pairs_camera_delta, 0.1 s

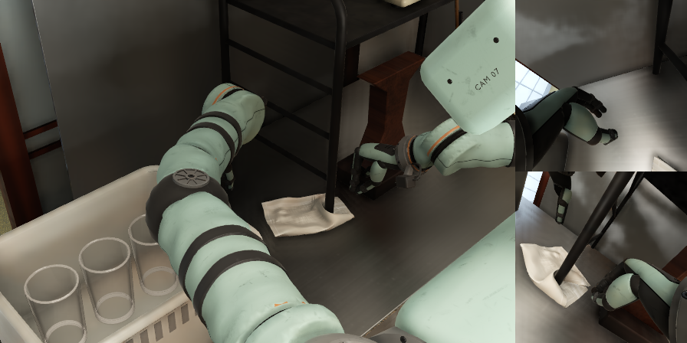R 169 26 1173, -32 71 62, -59 -66 45, 0, tips 11 32 103, 16 41 105, 5 36 58. L -70 21 1154, 28 67 69, 91 4 -41, 33, tips 13 -16 105, 17 -62 105, 4 -62 106. Camera 1604, -1 -81 -59

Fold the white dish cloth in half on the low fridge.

R: position x=+0 y=+0 z=+0 thumb thumb_x=+0 thumb_y=+3 thumb_z=-1 index index_x=+0 index_y=+1 index_z=-1 middle middle_x=+0 middle_y=+0 middle_z=+0 | L: position x=+7 y=+2 z=-2 rotation rx=+0.1 ry=+4.6 rz=+7.3 grip=-8 thumb thumb_x=+0 thumb_y=-4 thumb_z=-1 index index_x=+0 index_y=+5 index_z=-1 middle middle_x=+0 middle_y=+4 middle_z=-1
